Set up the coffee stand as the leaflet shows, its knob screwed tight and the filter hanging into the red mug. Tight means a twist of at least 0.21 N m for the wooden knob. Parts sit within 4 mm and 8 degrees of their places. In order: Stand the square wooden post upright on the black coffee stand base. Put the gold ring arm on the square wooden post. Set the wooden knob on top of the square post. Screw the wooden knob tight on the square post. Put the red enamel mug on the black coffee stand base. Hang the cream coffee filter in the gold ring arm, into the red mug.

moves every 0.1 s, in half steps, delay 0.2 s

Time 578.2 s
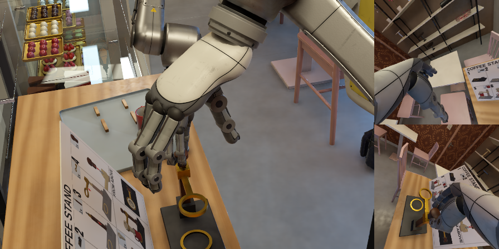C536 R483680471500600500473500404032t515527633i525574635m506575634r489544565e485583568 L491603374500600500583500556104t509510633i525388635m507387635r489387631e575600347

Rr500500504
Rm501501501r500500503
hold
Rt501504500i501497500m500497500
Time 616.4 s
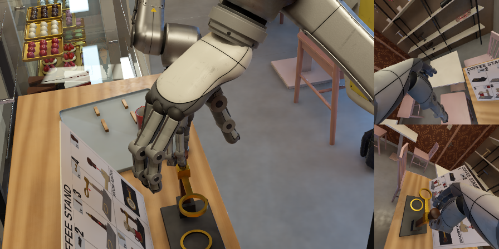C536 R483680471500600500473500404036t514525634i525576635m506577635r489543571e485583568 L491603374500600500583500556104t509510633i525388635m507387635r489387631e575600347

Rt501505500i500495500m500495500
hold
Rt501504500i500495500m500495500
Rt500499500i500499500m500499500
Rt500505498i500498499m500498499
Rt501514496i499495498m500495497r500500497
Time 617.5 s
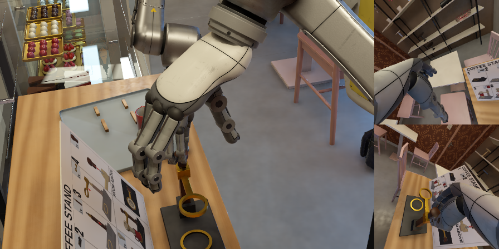C536 R483680471500600500473500404022t516532633i526569635m507570634r489543568e485583568 L491603375500600500583500556104t509510633i525388635m507387635r489387631e575600347

Rt501521493r500501497
Rt501511497i500495499m500495498r500500499
Rt500501500i501500500m500501500r500500502
Rt500499500i500501500
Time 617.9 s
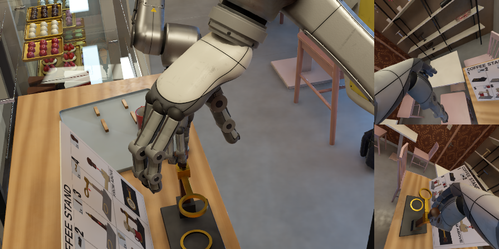C536 R483680471500600500473500404022t515531634i525569635m507570635r489544564e485583568 L491603374500600500583500556104t509510633i525388635m507387635r489387631e575600347

Rm500501500
Ri500501500m500501500
Rt500500499i500502500m500501500
Rt499497500i500504500m500504500
Rt499496500i500504500
hold
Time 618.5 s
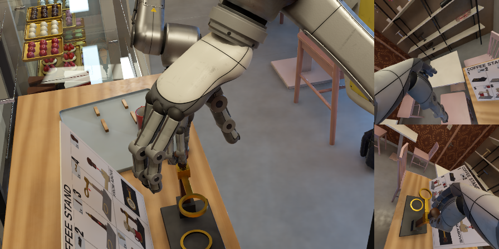C536 R483680471500600500473500404028t515528633i526572635m507573635r489544566e485583568 L491603374500600500583500556104t509510633i525388635m507387635r489387631e575600347

Ri500502500r500500502
Rm500501500r500500504
hold
Ri500501500r500500503
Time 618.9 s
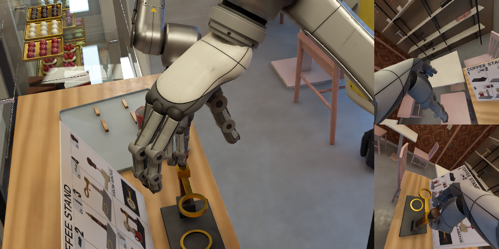C536 R483680471500600500473500404034t514525634i526576635m507575635r489544568e485583568 L491603374500600500583500556104t509510633i525388635m507387635r489387631e575600347

Rm500501500
Rt500503500i500498500m500497500
Rt501504500i500496500m500496500
hold
Rt500503500i500496500m500496500
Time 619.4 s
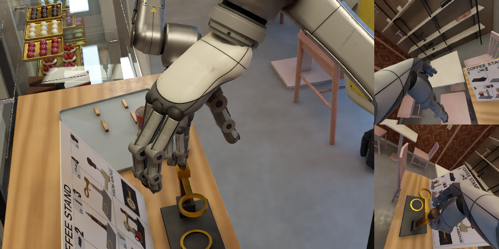C536 R483680471500600500473500404031t515527634i526574635m507574635r489544571e485583568 L491603374500600500583500556104t509510633i525388635m507387635r489387631e575600347

Rt500503500i500496500m500496500
Rt500498500i500499500m500500501
Rt500506499i499499500m500498499r500500499
Rt501513497i499496499m500495498r500500497
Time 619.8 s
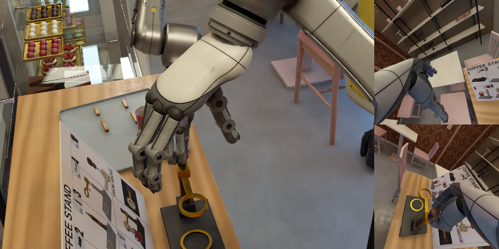C536 R483680471500600500473500404026t515528634i526570635m507571636r489544571e485583568 L491603375500600500583500556104t509510633i525388635m507387635r489387631e575600347

Rt501516496i499494498m500493497
Rt501517496i499492498m499491497r500500497
Rt501515496i499493498r500500497
Rt501515496r500500497
Rt501515496m500493498r500500497
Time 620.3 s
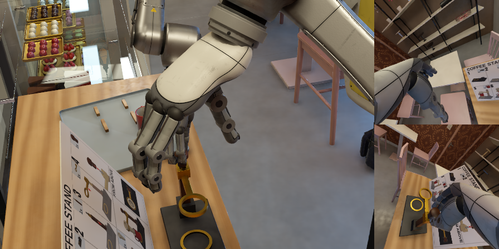C536 R483680471500600500473500404022t515531634i525569635m506570635r489544567e485583568 L491603375500600500583500556104t509510633i525388635m507387635r489387631e575600347

Rt501514496r500501497
Rt500514496r500501497
Rt500507498i500497499m500497498r500500499
Rt500501500i500499500m499500500r500499502
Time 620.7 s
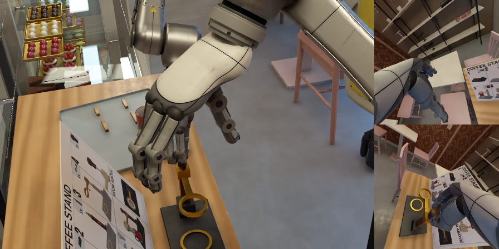C536 R483680471500600500473500404022t515531634i525569635m506569635r489545563e485583568 L491603375500600500583500556104t509510633i525388635m507387635r489387631e575600347

Rt500499500i500501500m500501500
hold
Rt500499500i500501500m500501500
Ri500502500m500501500
Rt499496500i500504500m500505500
Rm500504500
Rm500504500r500500501
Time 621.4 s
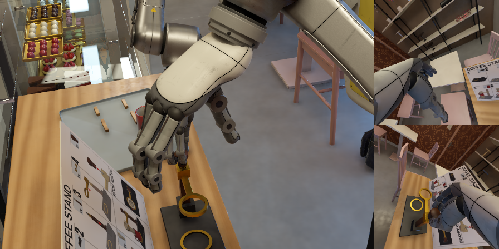C536 R483680471500600500473500404027t515529634i525571635m506571635r489544565e485583568 L491603374500600500583500556104t509510633i525388635m507387635r489387631e575600347

Ri500502500r500500503
Rr500500505
Rm501501500
Ri500501500r500500503
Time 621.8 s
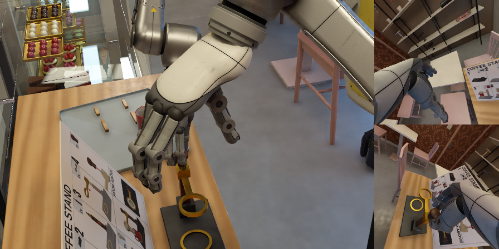C536 R483680471500600500473500404035t514525634i525575635m506576635r489544567e485583568 L491603374500600500583500556104t509510633i525388635m507387635r489387631e575600347

Rr500500502
Rt501503500i500498500m500496500
Rt501505500i500497500m500495500
Ri500497500m500495500
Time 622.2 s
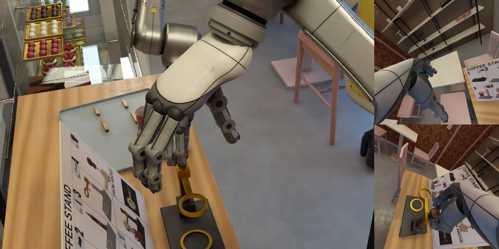C536 R483680471500600500473500404035t514525634i525576635m507576635r489543571e485583568 L491603374500600500583500556104t509510633i525388635m507387635r489387631e575600347

Rt501504500i500497500m500495500
Rt500499500i500497500
Ri500497501m500499500
Rt500501500i500501501m500499500
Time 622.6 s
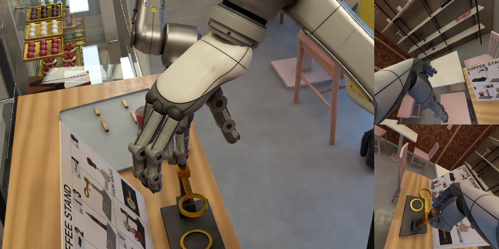C536 R483680471500600500473500404026t515529634i525572635m507571636r489543571e485583568 L491603375500600500583500556104t509510633i525388635m507387635r489387631e575600347

Rt501509498i500499499m500496498r500500499
Rt501513497i499497498m500494497r500500497
Rt501511498m500494498
Rt501512497i500496499m499493498r500500497
Rt500506499i500498500m500497499r500500499
